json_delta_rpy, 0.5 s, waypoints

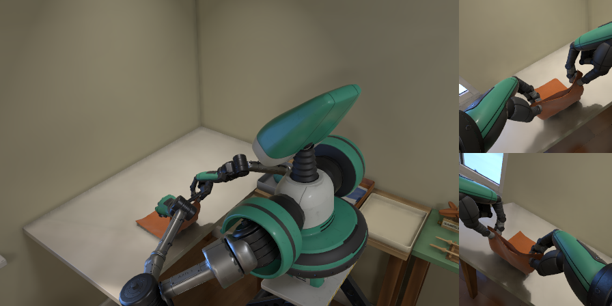R 480 -59 150, 19 30 -93, 96 14 24, 0, tips 16 41 123, 24 56 125, 6 55 124, -10 43 56, -22 42 51. L 481 62 150, 19 -30 -93, -96 13 -24, 0, tips 16 -41 124, 24 -55 125, 7 -57 125, -10 -42 57, -22 -42 52. Base. Camera -347 830 1072, 52 -68 -51, -80 -60 0

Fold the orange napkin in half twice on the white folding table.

{"right": {"position": {"x": 52.1, "y": -2.8, "z": -3.4}, "rotation": {"roll": -0.9, "pitch": 4.2, "yaw": 1.2}, "thumb": {"thumb_x": -0.1, "thumb_y": 11.7, "thumb_z": -4.1}, "index": {"index_x": -1.3, "index_y": -6.6, "index_z": -2.3}, "middle": {"middle_x": -0.3, "middle_y": -6.0, "middle_z": -2.8}, "ring": {"ring_x": -0.2, "ring_y": -0.2, "ring_z": -0.2}, "little": {"little_x": 0.4, "little_y": -0.8, "little_z": 0.9}}, "left": {"position": {"x": 53.5, "y": -2.2, "z": -2.7}, "rotation": {"roll": 1.0, "pitch": 4.3, "yaw": -1.3}, "thumb": {"thumb_x": 0.2, "thumb_y": -4.5, "thumb_z": -1.6}, "index": {"index_x": 0.0, "index_y": 2.1, "index_z": -0.8}, "middle": {"middle_x": -0.6, "middle_y": 3.1, "middle_z": -1.4}, "ring": {"ring_x": -0.5, "ring_y": 0.0, "ring_z": -0.4}, "little": {"little_x": 0.4, "little_y": 0.0, "little_z": 0.2}}, "base": {"forward": -0.5, "left": 0.0, "turn_left": 0.0}}
